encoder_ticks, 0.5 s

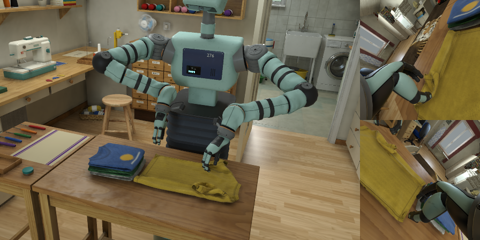R joints 80 47 -103 135 59 -103 152, 358 -105 92, 0 0 -100, 100 -3 0, 36, tips 12 15 105, 18 64 106, 4 63 105. L joints 62 56 -72 108 61 -60 67, 498 137 100, -1 0 -100, -89 45 1, 38, tips 13 -14 104, 18 -65 105, 3 -64 105. Torso joints 289. Base. Camera 1459 247 689, -89 -22 -40, -26 96 5
2962,2580,877,3578,2724,877,3778,36,12,15,105,18,64,106,4,63,105,2753,2690,1230,3278,2744,1361,2806,38,13,-14,104,18,-65,105,3,-64,105,289,0,0,2048

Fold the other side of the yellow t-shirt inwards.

2962,2580,877,3579,2724,877,3778,36,12,15,105,18,63,106,4,63,105,2775,2576,1204,3047,2801,1502,2562,38,13,-14,104,18,-65,105,3,-65,105,289,0,0,2048
